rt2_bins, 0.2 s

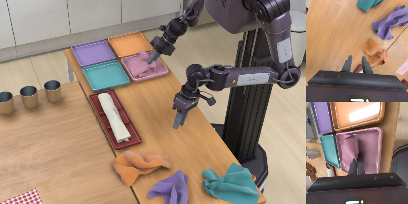R 279 -271 33, 61 -5 -79, -79 -1 -61, 2. L 392 230 124, 30 9 -95, 82 48 31, 30. Base. Camera 1023 1300 1339, -33 -67 -67, -91 42 3

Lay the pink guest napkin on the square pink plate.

0 128 128 127 128 128 128 212 128 128 128 128 128 128 186 128 128 128
